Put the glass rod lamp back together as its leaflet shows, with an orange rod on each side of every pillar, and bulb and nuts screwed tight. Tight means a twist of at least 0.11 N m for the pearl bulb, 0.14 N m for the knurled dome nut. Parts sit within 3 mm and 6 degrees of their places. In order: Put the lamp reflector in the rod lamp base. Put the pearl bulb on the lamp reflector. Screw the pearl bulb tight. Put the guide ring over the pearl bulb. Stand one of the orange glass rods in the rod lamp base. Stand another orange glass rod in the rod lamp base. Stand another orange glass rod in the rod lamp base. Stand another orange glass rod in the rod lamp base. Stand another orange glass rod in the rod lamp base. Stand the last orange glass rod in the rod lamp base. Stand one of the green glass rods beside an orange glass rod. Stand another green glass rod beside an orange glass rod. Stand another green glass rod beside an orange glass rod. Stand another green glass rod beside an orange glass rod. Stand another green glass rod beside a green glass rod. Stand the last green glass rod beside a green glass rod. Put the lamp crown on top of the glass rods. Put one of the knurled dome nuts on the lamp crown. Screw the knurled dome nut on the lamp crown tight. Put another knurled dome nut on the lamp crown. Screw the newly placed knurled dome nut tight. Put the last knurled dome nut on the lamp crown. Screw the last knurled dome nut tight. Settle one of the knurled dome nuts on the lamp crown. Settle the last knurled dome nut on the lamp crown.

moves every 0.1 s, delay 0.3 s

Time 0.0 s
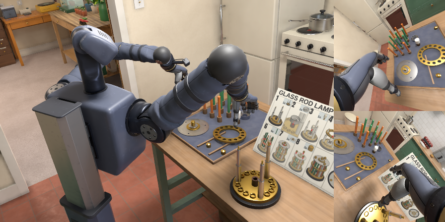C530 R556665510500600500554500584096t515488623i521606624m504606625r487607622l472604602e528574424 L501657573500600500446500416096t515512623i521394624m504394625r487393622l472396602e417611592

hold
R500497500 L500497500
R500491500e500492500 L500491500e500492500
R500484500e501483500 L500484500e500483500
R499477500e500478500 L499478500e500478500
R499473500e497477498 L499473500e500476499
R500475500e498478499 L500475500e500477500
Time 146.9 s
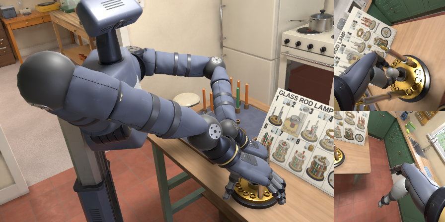C530 R534641384500600500600500496096t515488623i521606624m504606625r487607622l472604602e446548364 L561699471501599515400500503014t516474624i515434625m506457566r490460558l479460553e535623541

L500500500500510500500
L500500499499510500500
L500500499499509500500t496485496m500499499r499499499
L500500500500509500500
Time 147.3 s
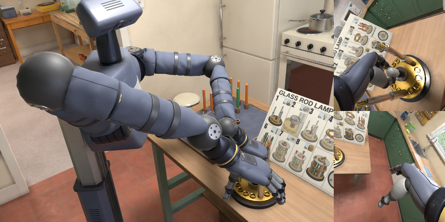C530 R534640384500600500600500496096t515488623i521606624m504606625r487607622l472604602e445549364 L561699471502599515401500516014t518474624i515434625m506456563r490459557l478459551e535623544

L500500501500509500500
L500500501500509500500
L499500501500509500500t494485496i503518495r500499500
L499500500500509500500
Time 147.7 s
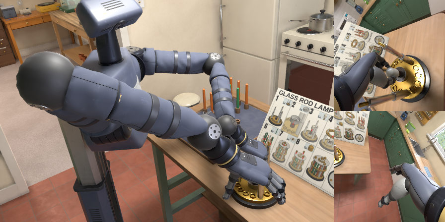C530 R534640384500600500600500496096t515488623i521606624m504606625r487607622l472604602e445549364 L561699471504599514404500529014t519474624i515434625m506455562r490458556l478458551e534621547

L499501500500509500500
L499501500500508500500t492486496i503519494
L499501500500506500500
L500501500500504500500
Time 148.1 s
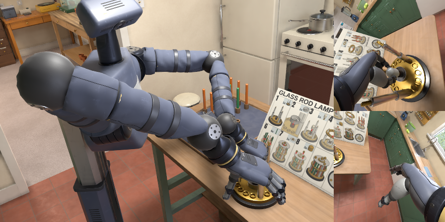C530 R534640384500600500600500496096t515488623i521606624m504606625r487607622l472604602e445549364 L561699471506599514409500541014t520473624i515433626m506455562r490457556l478458551e534620550

hold
L500500502500501500500
Lt491486496
hold
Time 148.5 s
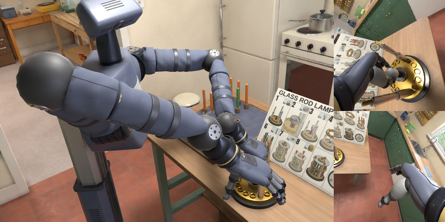C530 R534641384500600500600500496096t515488623i521606624m504606625r487607622l472604602e445549364 L561699471507599513411500546014t519473624i515433626m506455562r490457556l478458551e534619551

R500499501
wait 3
Lt495493498i502510497
Lt500499500i500501500
Lt500502500i500499500
Lt500503500i500498500
Lt499504500i500497500
Lt498508500i500491499m500501503r500501502l500501501
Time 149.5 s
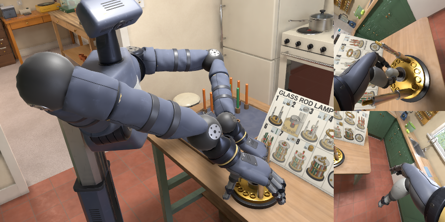C530 R534640384500600500600500496096t515488623i521606624m504606625r487607622l472604602e445549364 L561699471507599513411500546016t520474624i514432626m506455562r490457556l478458551e534619551

Lt497506500m500501506r500502504l500501504
L500500499i500495500r500501503l500501503
Lm500500506r500501506l501501506
Lt499501500m500500506
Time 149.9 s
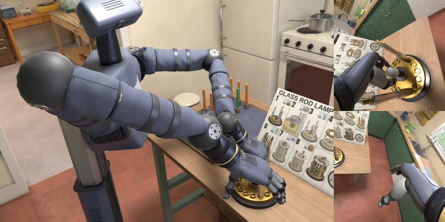C530 R534640384500600500600500496096t515488623i521606624m504606625r487607622l472604602e446549364 L561699471507599513411500546024t518480624i514426625m506456564r490458557l478459552e534619551

Lr500501505
Lm500500503r500500502l500500502
Lm500500502r500500502
hold
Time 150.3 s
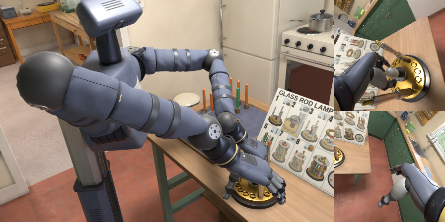C530 R534640384500600500600500496096t515488623i521606624m504606625r487607622l472604602e446549364 L561699471507599513411500546028t516483624i514423626m506456573r490459564l479460558e534619551

hold
L500494501
L501488501
L501481501500499500500
L500475501500498500500
L500469500500497500500
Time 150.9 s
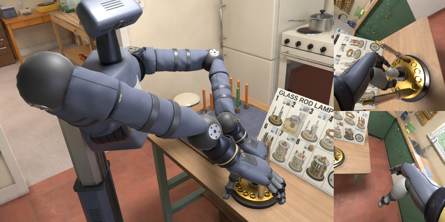C530 R534640384500600500600500496096t515488623i521606624m504606625r487607622l472604602e445549364 L561698471507599513411500546028t516483624i514423626m506456574r490459566l479460559e534619551

L501466499500497501500
L502465498500498501500
L502465499500498500500
L501469500500498500500
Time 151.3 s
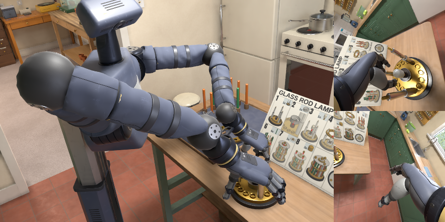C530 R534640384500600500600500496096t515488623i521606624m504606625r487607622l472604602e445549364 L561686471507599513410500543028t516483624i514423626m506456574r490459566l479460559e535610553

L500474501500498500500
L500481501500498500500
L500486500
hold
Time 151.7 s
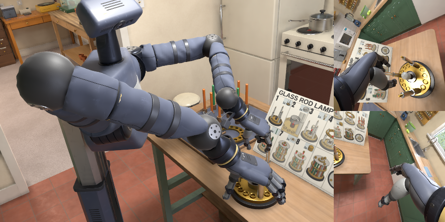C530 R534640384500600500600500496096t515488623i521606624m504606625r487607622l472604602e445549364 L562672471506599513409500541028t516483624i514423626m506456574r490459566l479460559e535602554

L500498500
hold
hold
Li501499500
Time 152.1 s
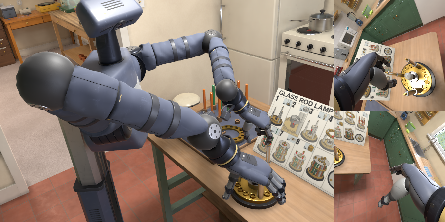C530 R534640384500600500600500496096t515488623i521606624m504606625r487607622l472604602e445549364 L562667471506599513408500539028t516483624i514423626m506456574r490459566l479460559e535600554

Lt499507501i501492501m499499509
Lt499517502i502482501m498491532
Lt499525500i505476499m499463548
Lt500523498i508480498m500441540
Li507488498m502454521
Lm502472502
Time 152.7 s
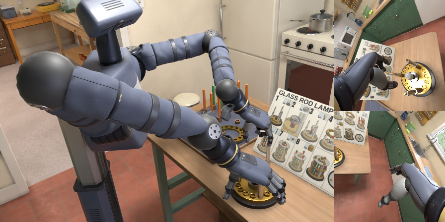C530 R534640384500600500600500496096t515488623i521606624m504606625r487607622l472604602e445549364 L562667471506599513408500539047t515494626i516410627m505454595r490459566l479460559e535600554

Lm501488499
hold
hold
hold
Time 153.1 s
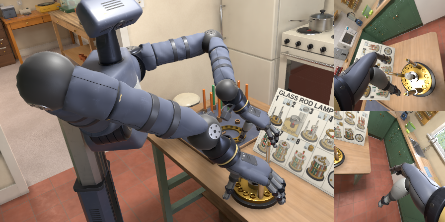C530 R534640384500600500600500496096t515488623i521606624m504606625r487607622l472604602e445549364 L562667471506599513408500539096t515512623i524396625m506398625r490459566l479460559e535600554

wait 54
L498500505500498501500t500491501i500505500m500505500
L496500511500495501500t500484501i500512500m500512500
L494500518499492501500t500485501m500512500
L493500523499490501500t500488500m500512500
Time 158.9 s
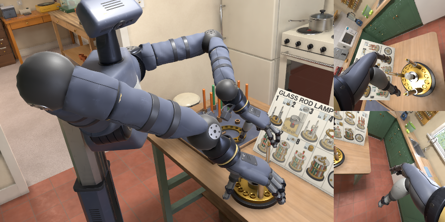C530 R534640384500600500600500496096t515488623i521606624m504606625r487607622l472604602e445549364 L561667472505599513408500538096t515511623i524397625m506395625r490459566l479460559e534600554

L492500530499487501500t500487500i500508499m500512500
L491500535499485502500t500493500i500513500m500512500
L489501537498485502500t500494500i500513500m500512500
L488501537498484502500t500496500i500505500m500505500
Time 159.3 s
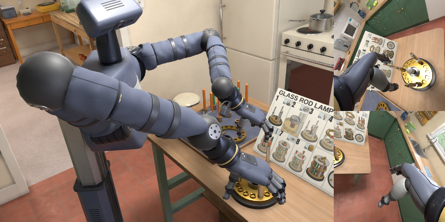C530 R534640384500600500600500496096t515488623i521606624m504606625r487607622l472604602e445549364 L558667481502599512403499524068t515493624i523409625m506411625r490459566l479460559e533600561

L488501538498484502500i500503500m500504500
L489500538498484502500t500501500i500501500m500501500
L490501537498484502500t500497500i500504500m500504500r500500499
L491502536498484502500t500499500i500501500m500501500r500501500
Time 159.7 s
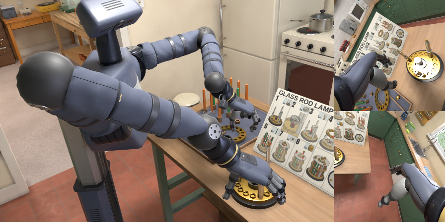C530 R534640384500600500600500496096t515488623i521606624m504606625r487607622l472604602e445549364 L552667497497600508400497500050t515486624i523421625m506421625r490459566l479460559e528601573

L490502537498484502500t500494500i500502500m500502500
L488502538498484501500t500499500i500499500m500499500r500500501
L489506539498484501500
L490512539498484501500t500502500
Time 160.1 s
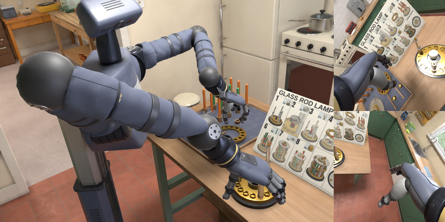C530 R534640384500600500600500496096t515488623i521606624m504606625r487607622l472604602e445549364 L548668511494600504402494479046t515484624i523423625m506423625r490460566l479460559e523602582

L493518539498484502500
L495523538498485502500
L498530536498486501500
L499536533498488501500
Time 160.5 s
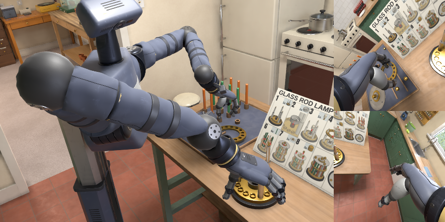C530 R534640384500600500600500496096t515488623i521606624m504606625r487607622l472604602e445549364 L543672530491600497412491454046t515484624i523423625m506422625r490460566l479460559e509606597

L501539527498490501500e485511510
Re500500499 L503541521498492501500
L504539518498494501500e495511502
L503536516498494501500
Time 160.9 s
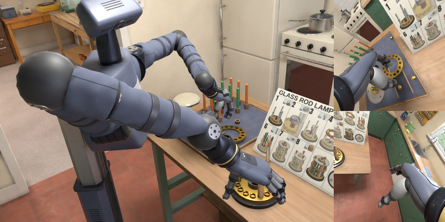C530 R534640384500600500600500496096t515488623i521606624m504606625r487607622l472604602e446548364 L542687544491599492422488439047t515484624i523423625m506422625r490460566l479460559e500612604

L502530515498495501500
L499528513499496501500
L499520509500497500500
L500513504500498500500
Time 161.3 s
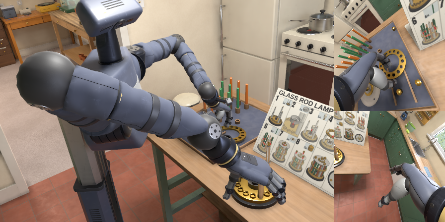C530 R534640384500600500600500496096t515488623i521606624m504606625r487607622l472604602e446548364 L543702550490599488428484433047t515484624i523423625m506422625r490460566l479460559e499615605

L500506502
hold
L500500500
hold
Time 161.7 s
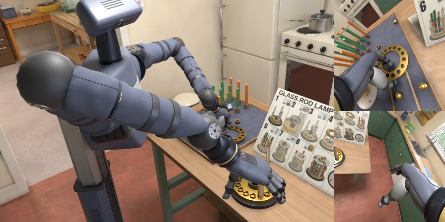C530 R534640384500600500600500496096t515488623i521606624m504606625r487607622l472604602e446548364 L543710554489599487430484430047t515484624i523423625m506422625r490460566l479460559e498619605

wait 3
L500505499499500500500
L500510499
L499513498
L499514497
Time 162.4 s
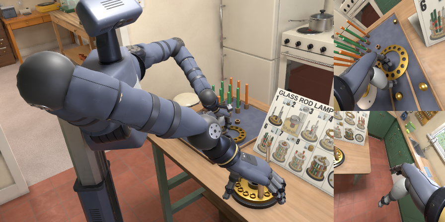C530 R534640384500600500600500496096t515488623i521606624m504606625r487607622l472604602e446548364 L543710554489599487430484430047t515484624i523423625m506422625r490460566l479460559e498619605

L499513498
L499511498
L499507499
hold
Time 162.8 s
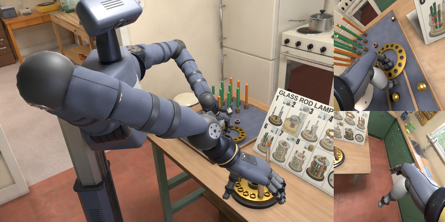C530 R534640384500600500600500496096t515488623i521606624m504606625r487607622l472604602e446548364 L543716553489599487430483430047t515484624i523423625m506422625r490460566l479460559e500622603

L500500500
hold
hold
hold
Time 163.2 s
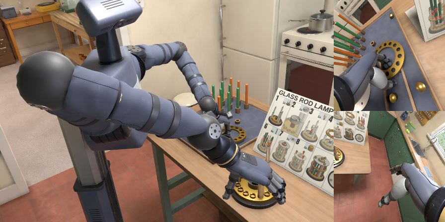C530 R534640384500600500600500496096t515488623i521606624m504606625r487607622l472604602e446548364 L542718552489599487430483430047t515484624i523423625m506422625r490460566l479460559e500623602

Lt500495500i500504500m500504500
Li500505500m500505500
Lt500495500m500505500
Lt500495500i500504500m500505500
Lt500496500i500504500m500505500
Lt500496500i500504500m500505500
Lt500496500i500504500m500505500
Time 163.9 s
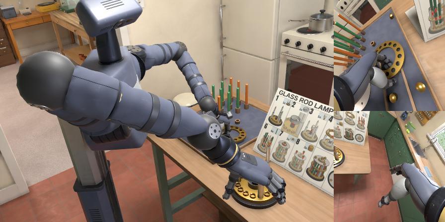C530 R534640384500600500600500496096t515488623i521606624m504606625r487607622l472604602e446548364 L542718552489599487430483430037t515479624i523427625m506427625r490460566l479460559e500623602

Lt500496500i500505500m500499500
Lt500498500i500505500m500499500
Lt501488497i499505499m500506498r500500499l500500499
Lt502475491i499511496m499514495r500500497l500500498
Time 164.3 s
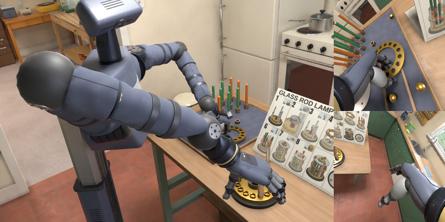C530 R534640384500600500600500496096t515488623i521606624m504606625r487607622l472604602e446548364 L543718552489599487430483430028t515475625i524432626m506431626r490460566l479460559e500623602

Lt502473491i498512496m499514495l501500497
Lt502476492m499511496r500500497
Lt502475491i499513496m500513495r500500497l501499498
Lt503474491l500500498
Li499514496r500500497l500500498
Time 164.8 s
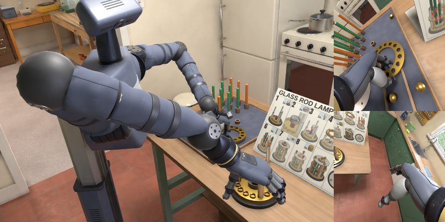C530 R534640384500600500600500496096t515488623i521606624m504606625r487607622l472604602e446548364 L542718552489599487430483430025t515473624i523433625m506433625r490460563l479460557e500623602

Lt502473490m499514495r500500497l500500498
L500499500t502472490l500499498
L500495499500499499500i498515496r500499497l500499498
L499491499501499499500t503471489m499515494l500499498
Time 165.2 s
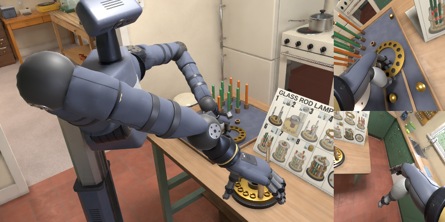C530 R534640384500600500600500496096t515488623i521606624m504606625r487607622l472604602e446548364 L542718552489599487430483430024t516473624i524433625m507434625r490460560l479460554e500623602

L499489500502500499500t503470489i498516495r500499498
L499488500503500498500t503470488r500499499l500499499
L500488501503500498500t503470488i498517494m499516493r500499499
L500488500503500498500t503467487i498518494m499518493r500499499
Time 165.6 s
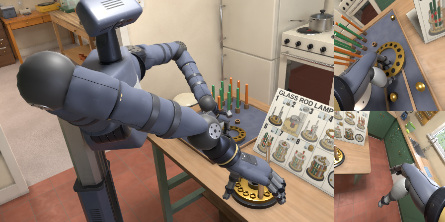C530 R534640384500600500600500496096t515488623i521606624m504606625r487607622l472604602e446548364 L542715552491599488431485430024t515472624i524433626m507433625r490459557l478459552e500622603

L500489500502500498500r499499499
L500491500502500499500
L500495500m499518492
L500498499501500499500
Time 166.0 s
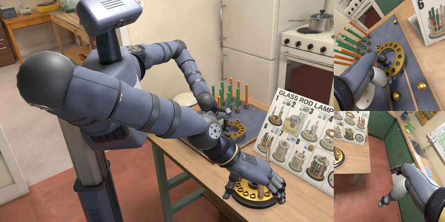C530 R534640384500600500600500496096t515488623i521606624m504606625r487607622l472604602e446548364 L542711552493599492430490429024t515472624i524433625m507433626r490458556l478458551e500621603

hold
hold
hold
L499495500501501500500
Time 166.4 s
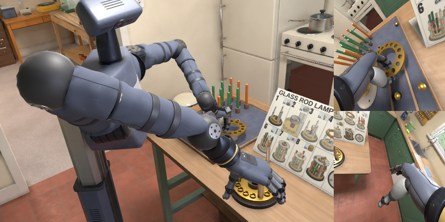C530 R534640384500600500600500496096t515488623i521606624m504606625r487607622l472604602e446548364 L542709552494600493430491429024t515472624i524433625m507433626r489458556l478458551e500621603

L499490499501503500500
L498484498501504499500e500491503
Re499502500 L497480497502504499500t505467487
L496475497503505499500e496490504
L497471497503507499500
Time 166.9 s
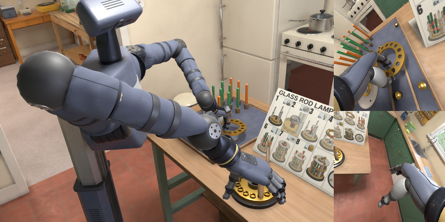C530 R534640384500600500600500496096t515488623i521606624m504606625r487607622l472604602e445549364 L542707552494600494428491431024t515472624i524433625m507433626r489458556l478458551e500619604

L496470495503509499500
L496467492503510498500
L495469490502511498500
L495472489502512499500
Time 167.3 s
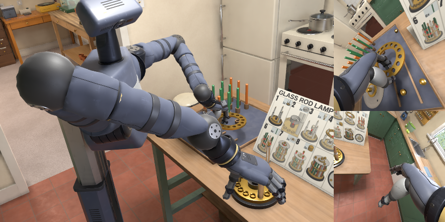C530 R534640384500600500600500496096t515488623i521606624m504606625r487607622l472604602e446549364 L541695551495600498422495437024t516472624i524433625m507433626r489458556l478458551e498614606

L496476488502513499500
L497481488501513499500
L498485487500513500500
L499488486500513500500
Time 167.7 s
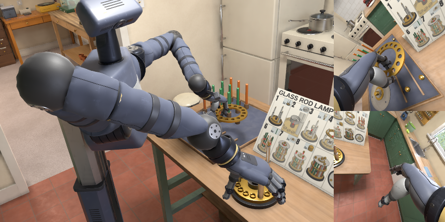C530 R534640384500600500600500496096t515488623i521606624m504606625r487607622l472604602e446549364 L539683547497600502412498452024t516472624i524433625m507433626r489458556l478458551e496610607

L500489485500512499500
L500490483500512499500
L500491482500513500500e507493496
L500492483500513500500
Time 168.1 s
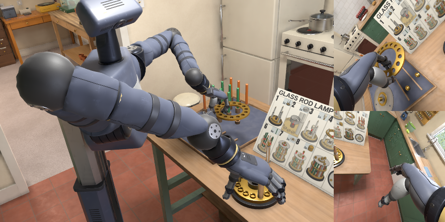C530 R534640384500600500600500496096t515488623i521606624m504606625r487607622l472604602e446549364 L538676541498600504405499470024t516472624i524433625m507433626r489458556l478458551e496608607

L500492484500513500500
L500492485500513500500t504468487m498519491
L500492486500512499500
L501492486500512499500
